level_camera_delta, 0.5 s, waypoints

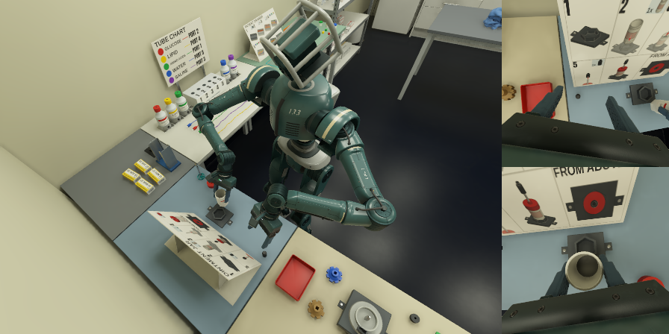R -220 948 578, -24 89 -39, -86 -1 50, 51. L -45 838 343, -36 90 -25, -55 1 84, 80. Base. Camera 1060, -7 78 62, 100 8 0

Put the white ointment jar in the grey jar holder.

R482513472500500500490 L500500500500500500500 B500500500
